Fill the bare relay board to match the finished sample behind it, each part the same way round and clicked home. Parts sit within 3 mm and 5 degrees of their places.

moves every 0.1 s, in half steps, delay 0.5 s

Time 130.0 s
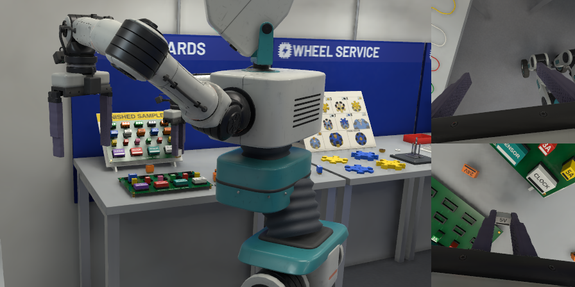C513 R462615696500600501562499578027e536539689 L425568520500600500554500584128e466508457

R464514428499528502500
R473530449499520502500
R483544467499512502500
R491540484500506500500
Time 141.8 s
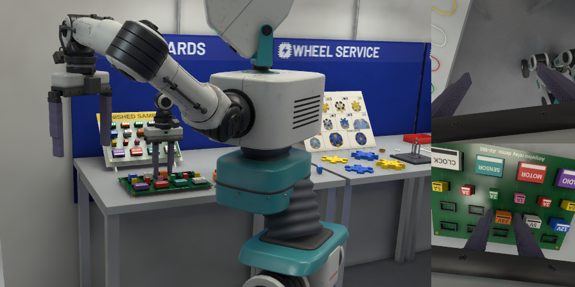C513 R456625667499600500409500458040e529546685 L425568520500600500554500584128e466509457

R540486513498514499500e534488517
R563494520499522497500e559486525
R583498528501530498500
R601500533500538500500
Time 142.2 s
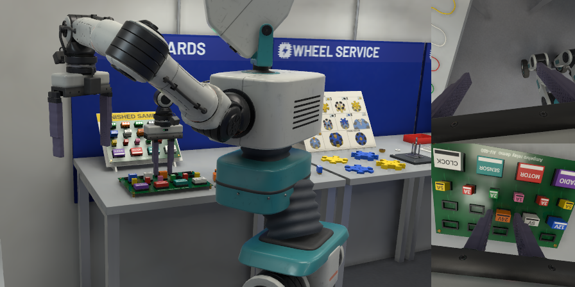C513 R456621667499600500409500458040e529544685 L425568520500600500554500584128e466509457

R610498536500542500500
R616500539501542498500
R618502537499542497500
R620502538499542497500e628500496
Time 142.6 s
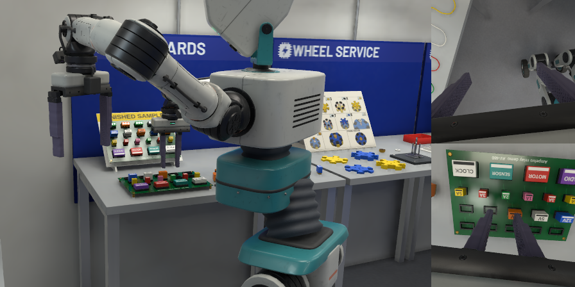C513 R470618671500600500403500474040e542542691 L425568520500600500554500584128e466510457

R620500540499544497500
R620500540501544498500
R620500540501542498500
R618500539499542497500
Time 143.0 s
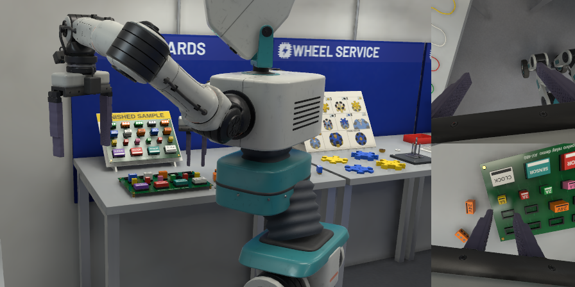C513 R491618678499600501400499502040e568543695 L425568520500600500554500584128e466509457

R618500537499542497500
R618500537501542498500
R620500538501542498500
R620500540501542498500
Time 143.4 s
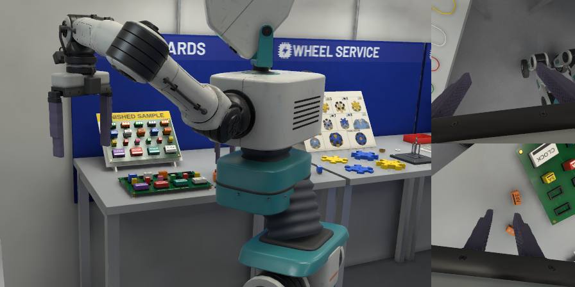C513 R518618686499600500406499534040e596545688 L425568520500600500554500584128e466509457

R618500539501542498500
R618500539501542498500e556514427
R618500539499542497500e544514436
R618500539500542500500e537508439
